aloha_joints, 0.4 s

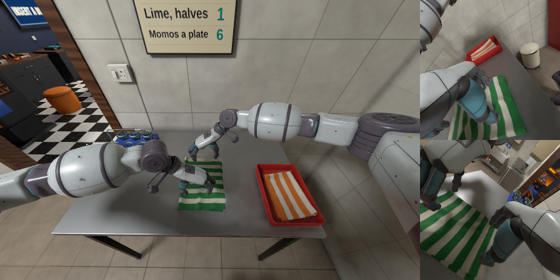R joints 96 35 -96 96 106 -49 -46, 641 26 939, 0 2 -100, -11 99 2, 86, tips 22 4 153, 30 111 155, 6 111 154. L joints 73 56 -78 129 75 -52 -16, 455 55 938, 0 -2 -100, -10 99 -2, 75, tips 22 -10 153, 30 -105 155, 6 -105 154. Torso joints 522. Base. Head 0 43. Camera 167 0 1501, 73 0 -68, 0 -100 0
[1.283, 0.970, -1.356, 2.257, 1.317, -0.911, -0.271, 0.63, 0.022, -0.010, 0.153, 0.030, -0.105, 0.155, 0.006, -0.105, 0.154, 1.674, 0.613, -1.679, 1.680, 1.853, -0.852, -0.802, 0.73, 0.022, 0.004, 0.153, 0.030, 0.111, 0.155, 0.006, 0.111, 0.154, 0.522, 0.000, 0.000, 0.000, 0.000, 0.750]

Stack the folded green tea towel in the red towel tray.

[1.229, 1.028, -1.314, 2.304, 1.082, -0.906, 0.090, 0.55, 0.022, -0.013, 0.153, 0.029, -0.103, 0.155, 0.006, -0.103, 0.154, 1.648, 0.613, -1.635, 1.630, 1.979, -1.060, -1.152, 0.63, 0.022, 0.009, 0.153, 0.030, 0.106, 0.154, 0.006, 0.103, 0.154, 0.522, 0.000, 0.000, 0.000, 0.000, 0.750]
